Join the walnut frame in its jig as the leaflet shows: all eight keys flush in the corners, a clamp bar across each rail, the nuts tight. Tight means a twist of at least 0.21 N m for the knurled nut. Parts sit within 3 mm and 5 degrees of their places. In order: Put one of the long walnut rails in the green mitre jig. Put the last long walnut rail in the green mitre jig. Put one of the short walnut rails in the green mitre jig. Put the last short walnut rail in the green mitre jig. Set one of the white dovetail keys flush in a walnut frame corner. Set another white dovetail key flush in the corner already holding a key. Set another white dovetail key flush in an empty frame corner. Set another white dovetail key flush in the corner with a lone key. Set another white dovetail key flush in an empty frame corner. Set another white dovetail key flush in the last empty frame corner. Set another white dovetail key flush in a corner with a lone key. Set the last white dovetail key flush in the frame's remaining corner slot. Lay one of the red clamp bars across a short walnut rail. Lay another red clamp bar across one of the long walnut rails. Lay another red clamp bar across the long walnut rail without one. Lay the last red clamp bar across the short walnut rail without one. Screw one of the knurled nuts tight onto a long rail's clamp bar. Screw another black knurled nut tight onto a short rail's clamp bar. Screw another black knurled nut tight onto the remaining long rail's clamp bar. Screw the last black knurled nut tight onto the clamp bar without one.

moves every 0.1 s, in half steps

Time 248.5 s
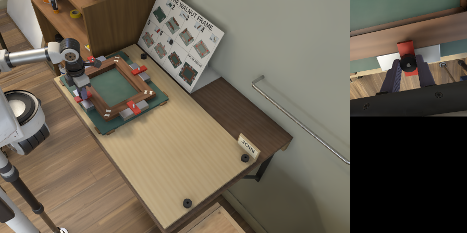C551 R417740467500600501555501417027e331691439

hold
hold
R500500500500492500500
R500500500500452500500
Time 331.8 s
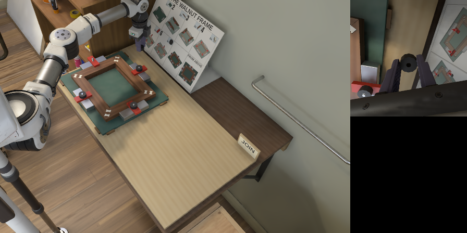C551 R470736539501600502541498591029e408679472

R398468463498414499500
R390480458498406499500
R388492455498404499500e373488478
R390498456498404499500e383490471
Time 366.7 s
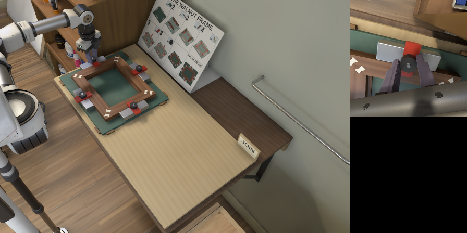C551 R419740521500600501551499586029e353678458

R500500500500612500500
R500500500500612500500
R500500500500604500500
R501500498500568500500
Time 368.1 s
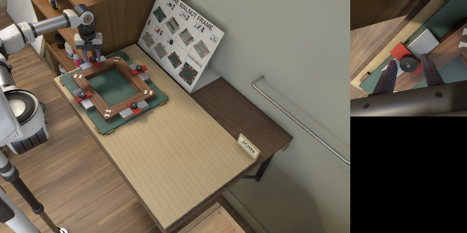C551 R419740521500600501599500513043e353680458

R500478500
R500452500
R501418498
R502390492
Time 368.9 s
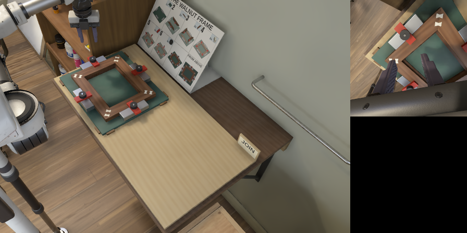C551 R422707512500600502599499512051e353663454

R532476409
R530498415
R521510437
R512510466
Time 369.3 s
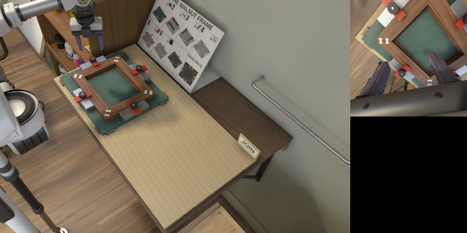C551 R428705496500600502599500512070e349660451

R504508487
hold
hold
hold
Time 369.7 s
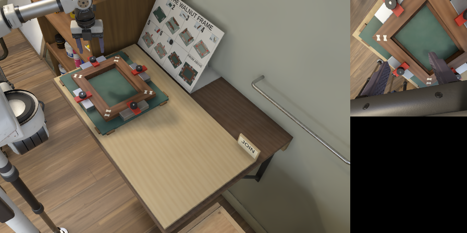C551 R428706494500600501599500512070e349660451

hold
hold
hold
hold
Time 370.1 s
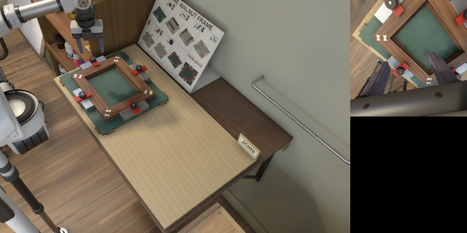C551 R428706494500600501599500512070e349660451

hold
hold
hold
hold
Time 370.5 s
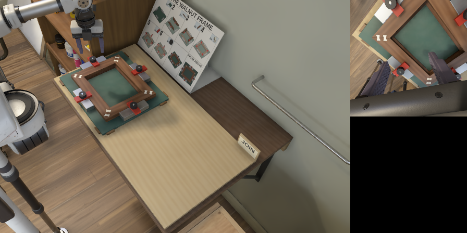C551 R428706494500600501599500512070e349660451

done
